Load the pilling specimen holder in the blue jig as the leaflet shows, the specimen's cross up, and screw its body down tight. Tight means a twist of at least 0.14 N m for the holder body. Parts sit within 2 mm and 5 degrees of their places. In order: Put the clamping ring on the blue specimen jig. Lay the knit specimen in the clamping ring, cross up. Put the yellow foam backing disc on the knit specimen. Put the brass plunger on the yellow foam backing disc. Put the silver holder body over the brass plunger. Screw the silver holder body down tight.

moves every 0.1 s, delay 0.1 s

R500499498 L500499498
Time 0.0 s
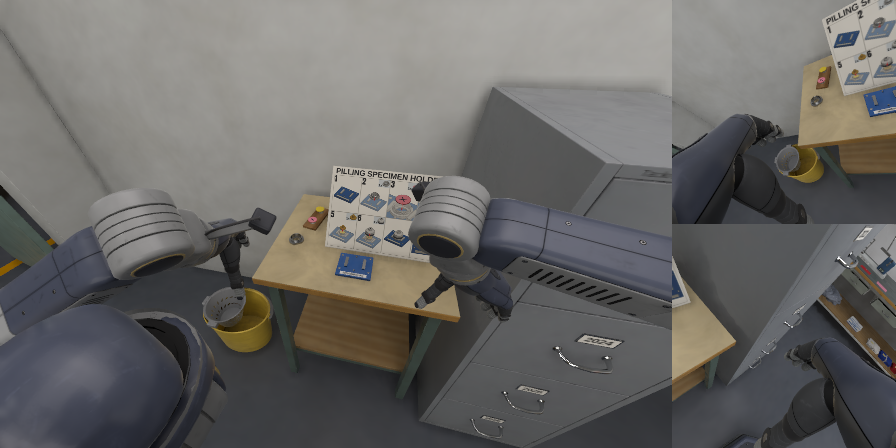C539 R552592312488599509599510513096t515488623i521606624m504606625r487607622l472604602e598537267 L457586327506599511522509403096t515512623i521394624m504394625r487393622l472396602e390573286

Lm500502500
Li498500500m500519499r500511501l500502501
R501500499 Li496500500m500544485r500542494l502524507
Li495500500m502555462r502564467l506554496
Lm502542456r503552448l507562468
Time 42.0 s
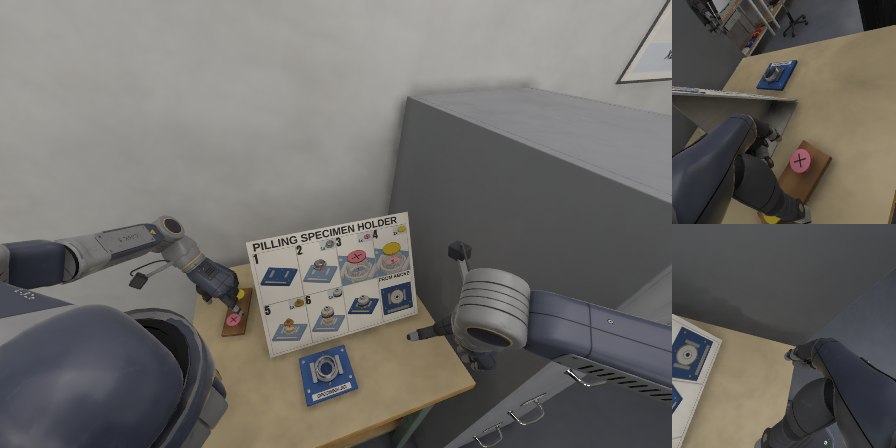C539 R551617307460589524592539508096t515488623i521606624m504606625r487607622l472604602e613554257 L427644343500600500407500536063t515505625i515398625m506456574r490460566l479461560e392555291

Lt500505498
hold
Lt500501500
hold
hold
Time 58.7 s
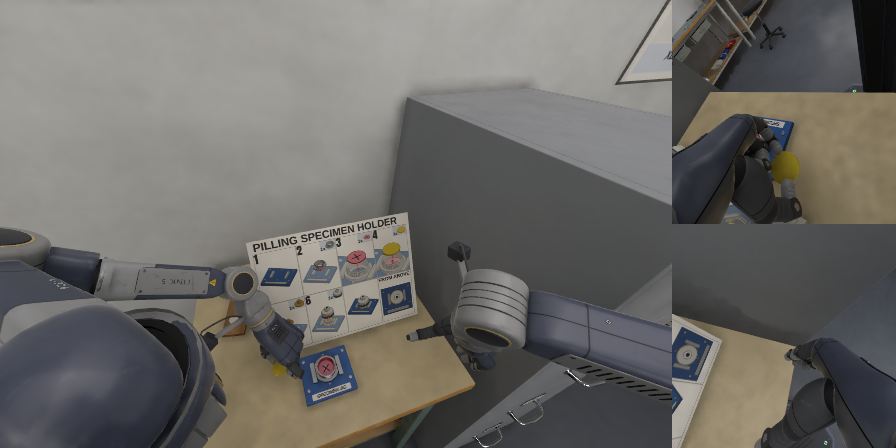C539 R550618307460589524592539508096t515488623i521606624m504606625r487607622l472604602e613554257 L473652308492600497411494546019t516477607i517431607m506456566r490459559l479460554e395557299

L544503506503486495500
L539503505502487496500
L531504503502490497500
L522504501502493497500
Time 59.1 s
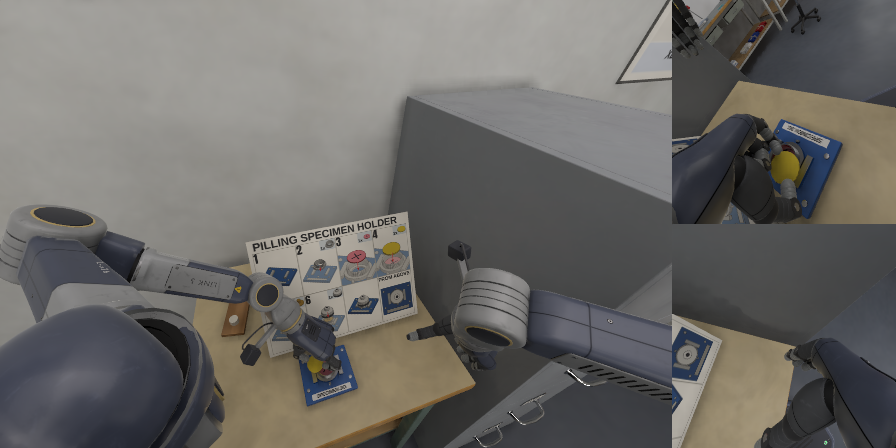C539 R550617307460589524592539508096t515488623i521606624m504606625r487607622l472604602e613554257 L491653311498600499404498528019t516477607i517431607m506456566r490459559l479460554e403558311

L511503500
hold
hold
hold
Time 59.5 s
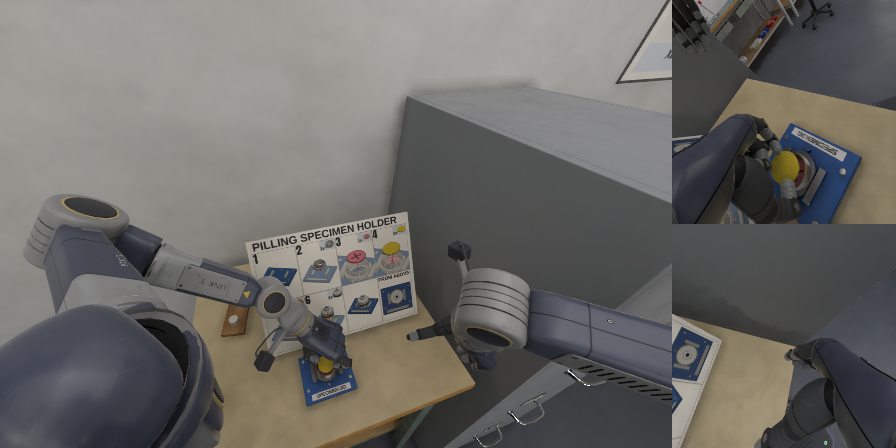C539 R550617307460589524592539508096t515488623i521606624m504606625r487607622l472604602e613554257 L496654311500600500403500523019t516477607i517431607m506456566r490459559l479460554e408558317

hold
hold
L500505499e498509499
L500510499e498512500
L499507499i500504500e501507501
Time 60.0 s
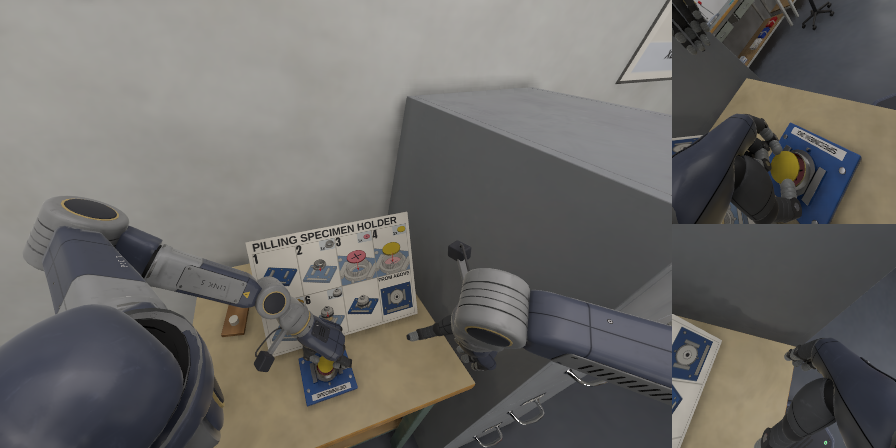C539 R550617307460589524592539508096t515488623i521606624m504606625r487607622l472604602e613554257 L495655311500600500403500523019t516477607i517431607m506456566r490459559l479460554e408559316

L500502499500500500500e501503501
Le502502501
hold
hold
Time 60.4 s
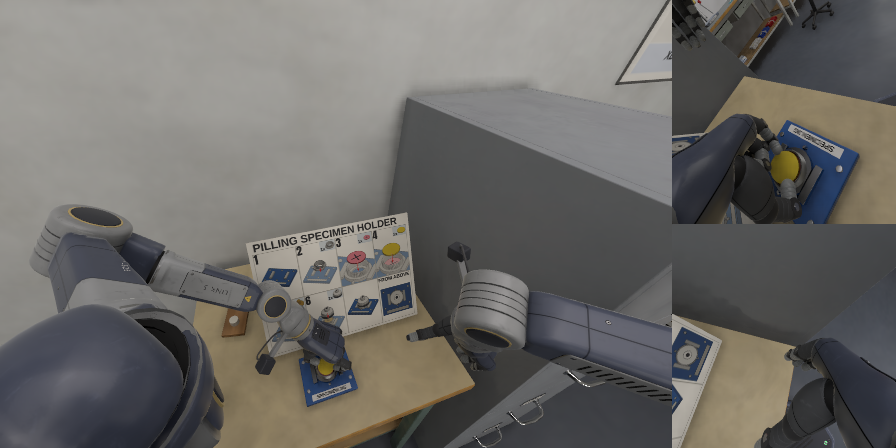C539 R550618307460589524592539508096t515488623i521606624m504606625r487607622l472604602e613555257 L495657311500600500403500523019t516477607i517430607m506456566r490459559l479460554e408562316

hold
Lt500499499i500502500
Lt499500500i500501500
Lt500502500i500499500
Lt500503500i500497500
Lt499504500i499495500
Lt499506500i499492500m500500502r500500502l500500501
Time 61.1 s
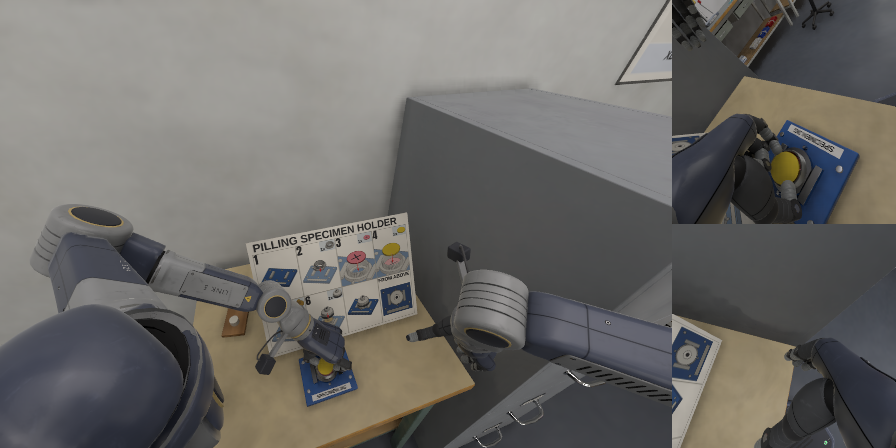C539 R550618307460589524592539508096t515488623i521606624m504606625r487607622l472604602e613555257 L495657311500600500403500523021t516479607i517430607m506456566r490459559l479460554e408562316

L500499499t499506500i499493500m500500505r500501504l500500502
L500499499t501503500i500496500m500500506r500501505
Li500499500m500500505r500501504l500500502
Lt501499500m500500503r500500502
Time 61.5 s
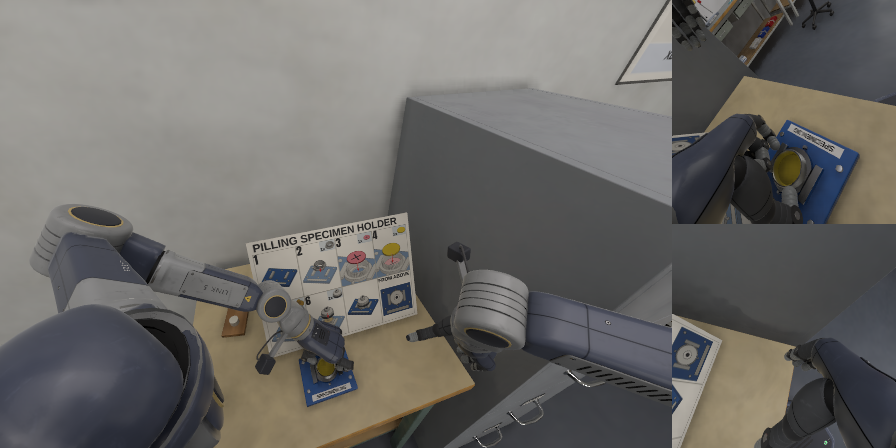C539 R550618307460589524592539508096t515488623i521606624m504606625r487607622l472604602e613555257 L495657311500600500403500523031t515485607i516422607m506457570r490459563l478460556e408562316

Lm500500502r500500502l500500502
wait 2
Ll501500501
hold
Ll500501501
Ll500501501
L500492499
